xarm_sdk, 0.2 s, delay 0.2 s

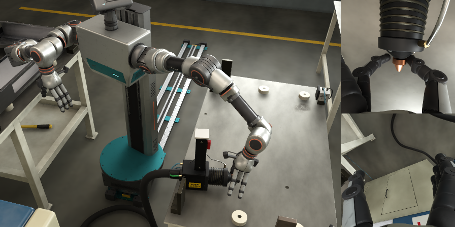R 508 75 282, 0 0 -100, 0 100 0, 126, tips 0 -75 145, 23 74 147, 0 74 147, -23 74 147. L 260 833 56, 16 -27 -95, -86 -51 0, 29, tips 0 25 145, 23 -103 129, 0 -22 147, -23 -101 131. Base. Camera 1212 1202 1210, -63 -45 -63, -58 81 0
right.set_servo_cartesian([508.3, 74.6, 281.9, -179.9, 0.1, -180.0])
right.set_gripper_position(850)
right.move_thumb(0.0, -75.3, 145.1)
right.move_index(23.0, 73.6, 146.7)
right.move_middle(0.0, 73.6, 146.7)
right.move_ring(-23.0, 73.6, 146.7)
left.set_servo_cartesian([259.6, 832.9, 55.9, -179.8, -18.4, -59.4])
left.set_gripper_position(196)
left.move_thumb(0.0, 24.7, 145.2)
left.move_index(23.0, -103.2, 128.7)
left.move_middle(0.0, -22.1, 146.7)
left.move_ring(-23.0, -100.6, 131.1)
base.move(0.0, 0.0, 0.0)

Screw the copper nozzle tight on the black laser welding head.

right.set_servo_cartesian([508.2, 75.0, 281.6, -180.0, 0.0, -180.0])
left.set_servo_cartesian([259.5, 833.5, 55.8, -189.1, -18.3, -56.1])
left.set_gripper_position(76)
left.move_thumb(0.0, 15.4, 142.1)
left.move_index(23.0, -100.0, 130.8)
left.move_middle(0.0, -9.5, 142.7)
left.move_ring(-23.0, -99.4, 131.2)
